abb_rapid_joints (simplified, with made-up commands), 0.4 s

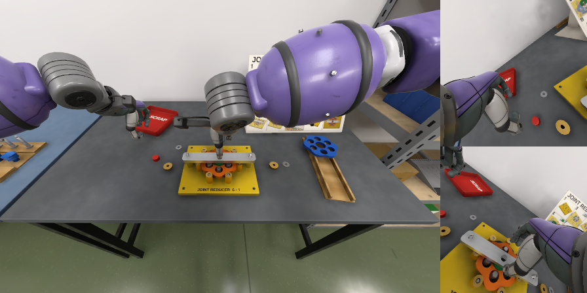R joints 139 23 -109 118 63 -76 101, 491 1 107, 0 0 -100, 100 0 0, 52, tips 15 13 124, 24 80 125, 6 80 125, -10 40 67. L joints 133 63 -103 115 64 -65 58, 545 239 118, 0 0 -100, -100 1 0, 20, tips 16 -22 107, 17 -72 108, 6 -44 74, -10 -41 66. Torso joints 383. Base. Head 0 45. Camera 183 0 414, 71 0 -71, 0 -100 0
T_ROB_R: MoveAbsJ [139.5,23.1,-109.1,118.0,62.9,-76.0,101.3], v10, fine, tool0;
T_ROB_R: g_MoveTo 51.8;
T_ROB_R: Set_thumb [15.0,13.2,124.2];
T_ROB_R: Set_index [23.7,80.0,125.4];
T_ROB_R: Set_middle [5.8,80.2,125.0];
T_ROB_R: Set_ring [-9.9,40.0,66.5];
T_ROB_L: MoveAbsJ [133.3,63.5,-102.7,115.2,64.1,-64.9,58.3], v10, fine, tool0;
T_ROB_L: g_MoveTo 20.2;
T_ROB_L: Set_thumb [16.5,-22.4,106.7];
T_ROB_L: Set_index [16.6,-71.6,108.0];
T_ROB_L: Set_middle [6.2,-43.7,73.9];
T_ROB_L: Set_ring [-9.9,-40.6,65.7];
Set_torso [382.5];
Set_base [0.0,0.0,0.0];
Set_head [0.0,45.0];

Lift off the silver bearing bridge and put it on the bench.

T_ROB_R: MoveAbsJ [136.7,22.2,-110.5,118.3,59.3,-76.2,104.1], v60, fine, tool0;
T_ROB_R: g_MoveTo 51.9;
T_ROB_R: Set_thumb [15.4,12.8,124.2];
T_ROB_R: Set_index [23.6,80.2,125.4];
T_ROB_R: Set_middle [5.8,80.0,125.0];
T_ROB_R: Set_ring [-9.9,40.0,66.9];
T_ROB_L: g_MoveTo 20.6;
T_ROB_L: Set_index [16.4,-72.0,108.4];
T_ROB_L: Set_middle [6.2,-43.7,74.0];
T_ROB_L: Set_ring [-9.9,-40.6,65.3];
Set_head [0.1,44.9];
